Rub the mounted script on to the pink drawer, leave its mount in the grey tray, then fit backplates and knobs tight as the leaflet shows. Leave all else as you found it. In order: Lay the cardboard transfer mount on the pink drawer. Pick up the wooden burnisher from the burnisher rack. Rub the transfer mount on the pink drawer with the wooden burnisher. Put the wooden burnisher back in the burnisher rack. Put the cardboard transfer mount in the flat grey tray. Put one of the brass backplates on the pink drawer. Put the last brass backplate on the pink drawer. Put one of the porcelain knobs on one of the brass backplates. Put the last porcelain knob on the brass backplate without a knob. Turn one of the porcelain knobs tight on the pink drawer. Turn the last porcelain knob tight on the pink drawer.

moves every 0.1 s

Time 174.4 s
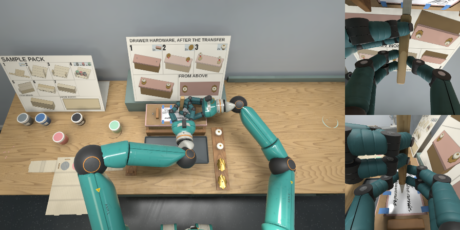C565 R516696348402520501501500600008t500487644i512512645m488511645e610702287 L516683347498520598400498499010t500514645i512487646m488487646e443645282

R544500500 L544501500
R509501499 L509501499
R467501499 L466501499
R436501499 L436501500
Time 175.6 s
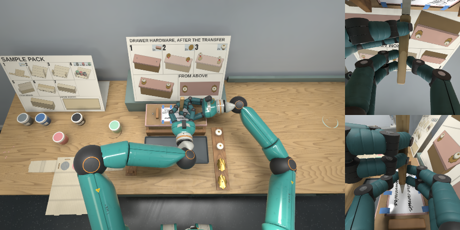C565 R516696348402520501501500600008t500487644i512512645m488511645e611702287 L515683346498520598400498499010t500514645i512487646m488487646e443645282

R546501499e526501488 L544501500
R510502499 L509501499
R468503501 L467501500
R437504503 L438501500500500500500
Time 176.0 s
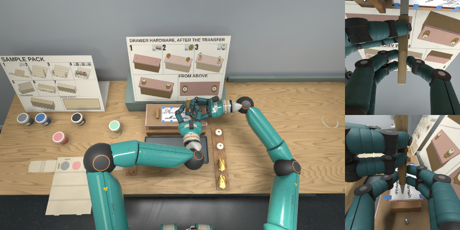C565 R515696348402520501501500600008t500487644i512512645m488511645e614703285 L514683346498520598400498498010t500514645i512487646m488487646e449644283

R421504502e450497519 L422501500
R425504500e451496515 L424501500
R452504499e467497509 L452501499
R487503499e492499502 L488501498
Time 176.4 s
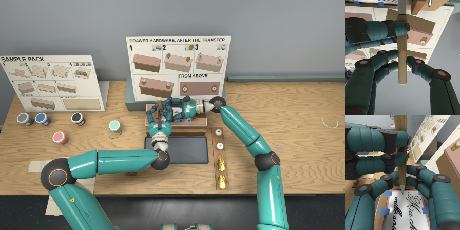C565 R491696348402520500500500600008t500487644i512512645m488511645e596701292 L489683345498520598400499499010t500514645i512486646m488487645e422646273

R530503500e523503494 L532501500i500523488
R562502501e544505487 L562500502
R579501502e551504482 L578499502
R575501502e544502482 L574499501
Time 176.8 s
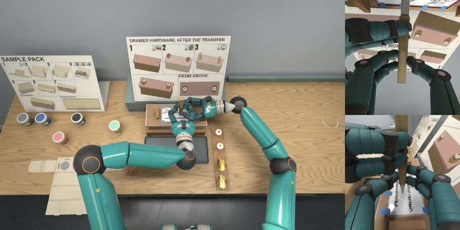C565 R516696348402520501501500600008t500487644i512512645m488511645e611702287 L515683345498520598400498498010t500514645i512487646m488487646e443644282

R545501500 L545499499
R510501499 L510500498
R468502499 L466500499
R438502499 L435501499
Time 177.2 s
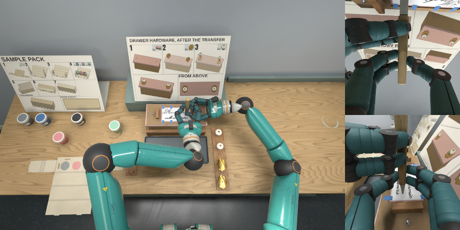C565 R519696347402520501501500600008t500487644i512512645m488511645e614703285 L517683345498520598400498498010t500514645i512487646m488487646e449644283

R423503498e454497518 L422501499
R427504498i500480490e453494516 L427502500
R454504498 L455502500
R482504499
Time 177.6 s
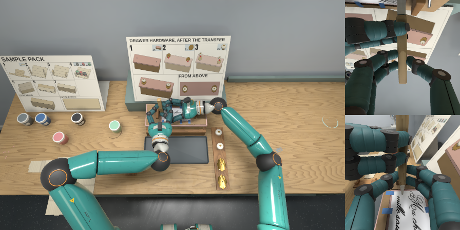C565 R491696346402520501501500600008t500487644i512512645m488511645e597701291 L489683345498520598400499498010t500514645i512486646m488487645e422646273

hold
hold
R498503500 L499501501
R503502500 L505501500
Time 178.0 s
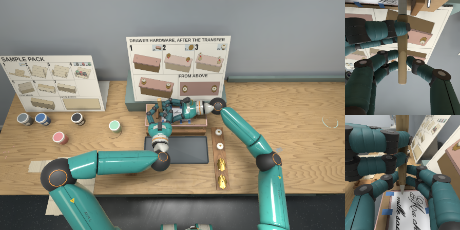C565 R491696346402520501501500600008t500487644i512512645m488511645e597701291 L489683345498520598400499498010t500514645i512486646m488487645e422646273

R530501500 L532500500
R560501501 L561500501
R578501502e550502482 L576499501
R575501502 L572498500
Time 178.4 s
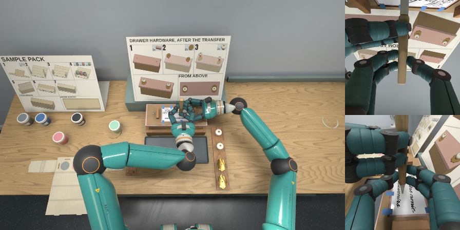C565 R516696347402520501501500600008t500487644i512512645m488511645e611702286 L515683344498520598400498498010t500514645i512487646m488487646e443644282

R544501501 L543498499
R509501500 L508499499
R469501500 L467500499
R438501500 L437502498
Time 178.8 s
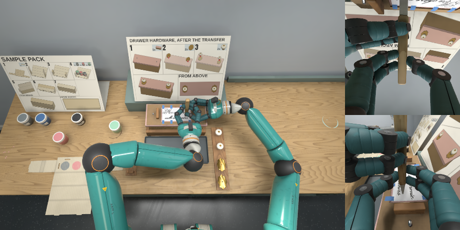C565 R518696346402520501501500600008t500487644i512512645m488511645e615703285 L517683344497520598400498498010t500514645i512487646m488487646e449644283

R423502499e453496519 L422503497
R426503497e453495516 L426503497
R455503498e470497509 L456503498
R489502499 L490502499
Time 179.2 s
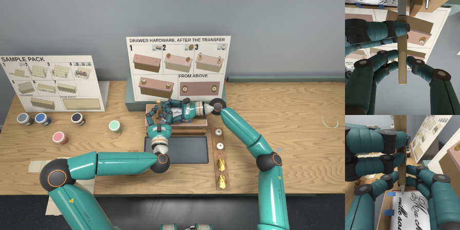C565 R491696345402520500500500600008t500487644i512512645m488511645e597701291 L489683343498520598400499498010t500514645i512486646m488488645e422646273

R530502501 L534500500
R561502502 L566498500
R580501504e550504481 L583497501e580490527
R576501503e543500482 L578496501
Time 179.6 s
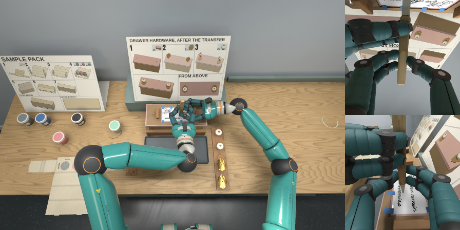C565 R516696346402520501501500600008t500487644i512511644m488511645e612703286 L516683343497520598400498498010t500514645i512487646m488487645e444644282

R545501501e525500488 L547497500
R509502500e506499497 L512498499
R467503499 L469499499
R436504499 L439499499
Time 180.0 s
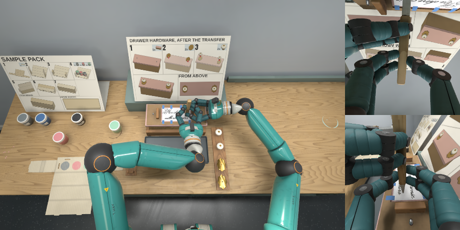C565 R515697346402520501501500600008t500487644i512511644m488511645e616703284 L514683343497520598400498498010t500514645i512487646m488487645e451643283

R420503498 L423500499
R423503497e451495517 L425500499i500521490
R453502497 L454500499
R488502498 L490501499
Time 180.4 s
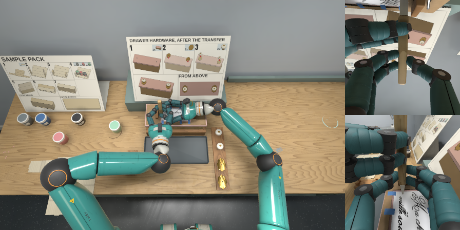C565 R491697345402520501501500600008t500487644i512512644m488511645e598701291 L489683343498520598400499498010t500514645i512487646m488487645e423646273

R528502500 L532501501
R559502501 L561502503
R578501502e550503481 L577501503
R575500501e545499480 L573500503
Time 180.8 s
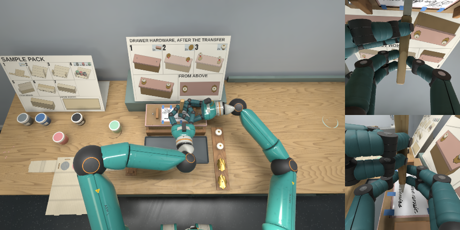C565 R516696346402520501501500600008t500487644i512512644m488511645e612703286 L515683343498520598400498498010t500514645i512487646m488487646e443644282

R547500500 L545500501
R511500498 L510500499
R469500499 L467499500
R438500500 L436499501
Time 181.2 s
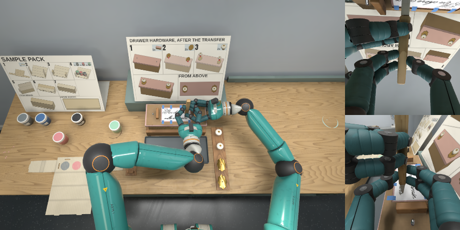C565 R515696345402520500501500600008t500487644i512512644m488511645e616703284 L514683343497520598400498498010t500514645i512487646m488487646e449644283

R424501500e453496520 L422500500
R427502498e453494517 L425501499
R454502497e470497509 L453501498
R489502498e494500501 L489501499
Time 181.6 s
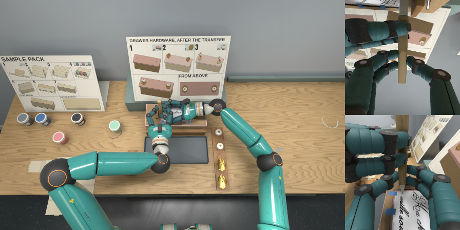C565 R490697345402520500500500600008t500487644i512512645m488511645e598701291 L489683343498520598400499498010t500514645i512487646m488487646e422646273

R531502501e523503493 L531500501
R562503502e542504487 L561500502
R578503502e551504480 L577500502
R576503501 L573499501
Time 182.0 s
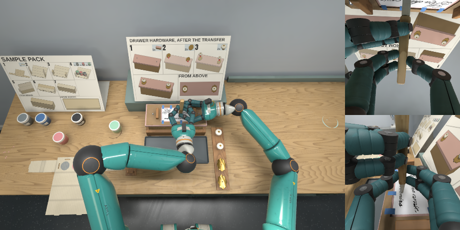C565 R516697345402520501501500600008t500487644i512512645m488511645e613702286 L515683343498520598400498498010t500514645i512487646m488487646e443644282

R546502499 L544499499
R511502499 L510499498
R469502499 L469499499
R437502499 L441499500
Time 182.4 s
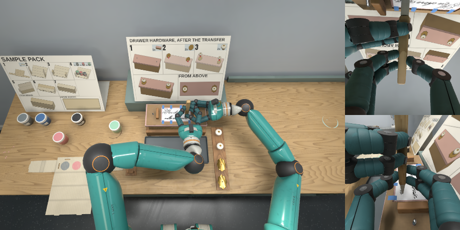C565 R515697344402520501501500600008t500487644i512512645m488511645e616703284 L514683342497520598400498498010t500514645i512487646m488487646e450643283

R423501500e453495520 L426499501
R427500500e451492518 L429499502
R455500500e468495510 L457500501
R483500499 L485500500
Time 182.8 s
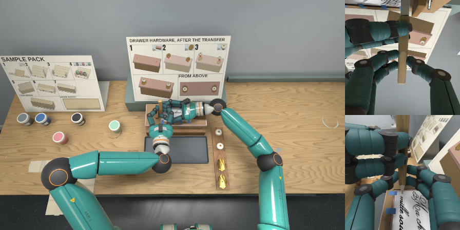C565 R491696345402520500500501600008t500487644i512512645m488511645e598701291 L490683343498520598400498498010t500514645i512487646m488487646e423645273

hold
hold
R498501501 L499501502
R503502501 L505501502
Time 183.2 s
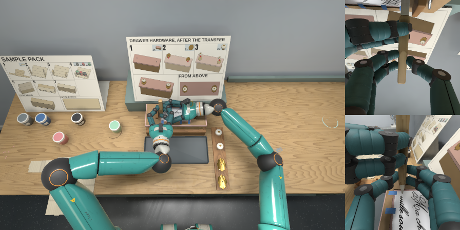C565 R491697345402520501501500600008t500487644i512512645m488511645e598701291 L490683343498520598400498498010t500514645i512487646m488487646e423646273

R529503501 L532502501
R559503501 L561502500
R576503502e548504482 L577502500
R573503502e544501481 L573502500
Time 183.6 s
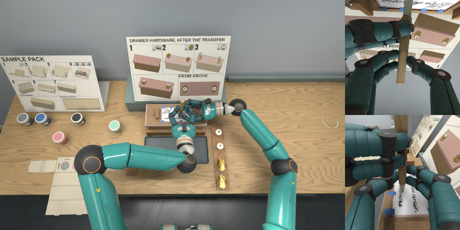C565 R516697345402520501501500600008t500487644i512512644m488512646e612703286 L515684343497520598400498498010t500514645i512487646m488487646e444644282

R544502500e526501487 L545501499
R510501498e507500496 L510500498
R468500498e484499508 L468500499
R437503498e465499517 L436503500
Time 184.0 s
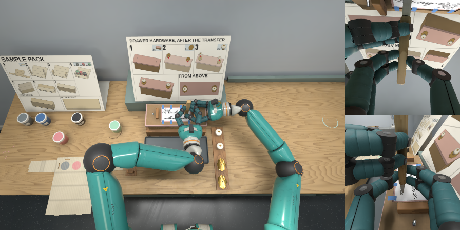C565 R514697345402520501501500600008t500487644i512512644m488511645e616703284 L513684342497520598400498498010t500514645i512487646m488487646e450644283

R422503498e453497520 L421502499
R425503498e451496517 L426501498
R453503498e467498510 L454501498
R489503499e493500502 L489501499
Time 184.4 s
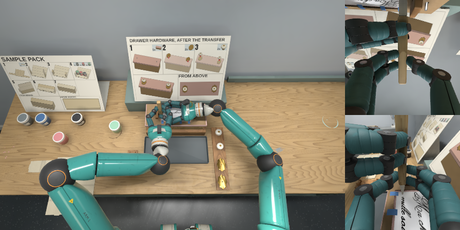C565 R490697344402520500500500600008t500487644i512512644m488511645e598702291 L489684342498520598400499498010t500514645i512487646m488487645e422646273

R531503500e523503493 L532501501
R563503501e544505485 L562500502
R580503502e552505479 L577501502
R577503500e546504479 L574502501
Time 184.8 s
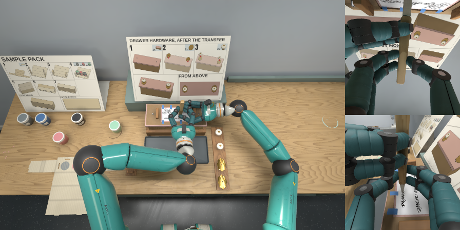C565 R516697344402520501501500600008t500487644i512512644m488511646e613703285 L515684342498520598400498498010t500514645i512487646m488486646e443644282

R547502499e527503486 L544502500
R513502499e508500496 L508502500
R472503501e485498508 L466502501i500520491m500522490
R442503501e466498517 L435502500
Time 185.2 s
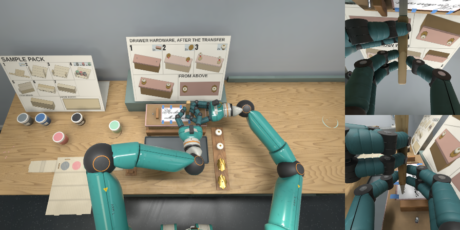C565 R515697344402520501501500600008t500487644i512512645m488511645e617703283 L514684341498520598400498498010t500514645i512487646m488487646e450644283

R425503500e453498521 L420501500
R427504500e452497518 L424501500i500522490m500520490
R453504499 L451501500
R486504499 L486502500
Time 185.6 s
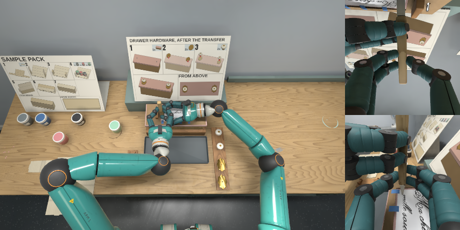C565 R491697343402520500500500600008t500487644i512512645m488511645e600702291 L489684341498520598400499499010t500514645i512486646m488488645e422646273

R528503500 L529502500
R560503502 L561502500
R578501503e549503480 L576501501e576493527
R576500503e545500479 L573501500
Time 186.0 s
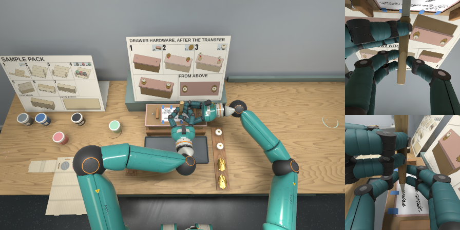C565 R512697344402520501501500600008t500487644i512512645m488511645e613703285 L511684341498520598400498498010t500514645i512487646m488487646e443644281

R548498501e527499486 L546499499
R510499499e507500496 L509500499
R468500499e484500509 L467502500
R437501500e464499518 L439503501
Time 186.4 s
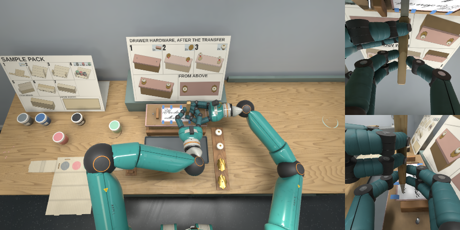C565 R515697343402520501501500600008t500487644i512512645m488511645e617703283 L514684341497520598400498498010t500514645i512487646m488487645e450643283

R423501501e452497521 L424502501
R428502501e451496518 L428502499
R454502500 L455502499
R483502500 L484502499
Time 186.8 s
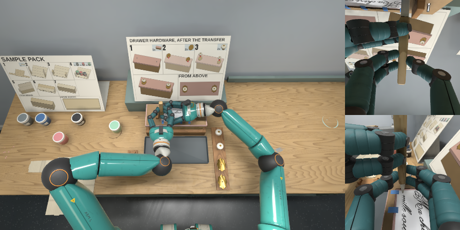C565 R491697344402520500500500600008t500487644i512512645m488511645e600702291 L490684341498520598400499498010t500514645i512487646m488487645e423645273

hold
hold
R498502500
R504502499 L503502499
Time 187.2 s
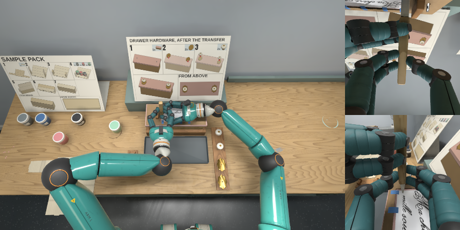C565 R491697344402520501501500600008t500487644i512512645m488511645e599702291 L490684341498520598400498498010t500514645i512487646m488487645e423645273

R530502499 L531502501
R560502500 L560501503
R578502502e549504480 L577500503
R575503501e545501479 L574499501
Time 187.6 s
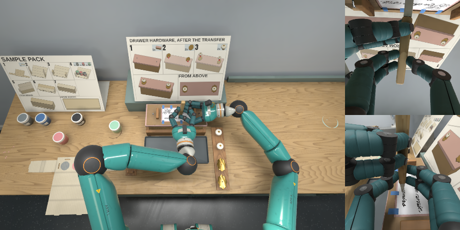C565 R512697343402520501501500600008t500487644i512512645m488511645e614703285 L511684341497520598400498498010t500514645i512487646m488486646e444643282

R546503499e527500486 L545500499
R510503498e507500496 L509500498
R469503499e484500509 L467500499
R438503500e464499518 L437501500
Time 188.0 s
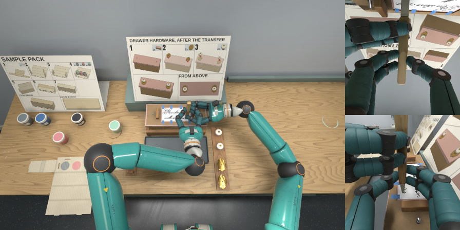C565 R519697343402520501501500600008t500487644i512512645m488511645e618703283 L518684340497520598400498498010t500514645i512487646m488487645e450643283

R421503500e451497522 L423501502
R423502499e449496519 L427502502
R452502497e468498510 L456502500
R487503497e492500502 L491502499
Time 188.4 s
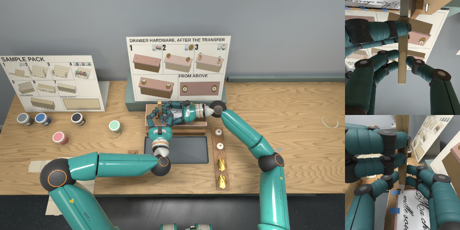C565 R491697343402520501501500600008t500487644i512512645m488511645e600702291 L489684341498520598400499498010t500514645i512487646m488487645e422646273

R529503498i500479489m500483492e522504493 L533501501
R560504499e544506484 L562501503
R578504501e551506478 L577501502
R577504501e545504478 L574501501
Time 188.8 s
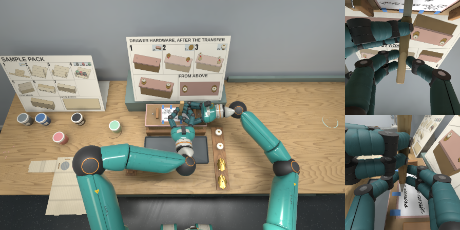C565 R515697343402520501501500600008t500487644i512512645m488511645e614703285 L515684341498520598400498498010t500514645i512487646m488486646e443643281

R548504499e528502485 L545502500
R513504498 L510502499
R470505499 L467501499
R438506499 L435500498
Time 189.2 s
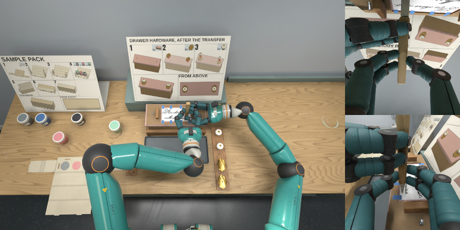C565 R514697342402520501501500600008t500487644i512512645m488511645e618704283 L513684340498520598400498498010t500514645i512487646m488487645e449643283

R422504499e452497522 L420499499
R424503499e450494519 L424498498
R454503499e468496510 L455499498
R490503499e493500502 L491500499
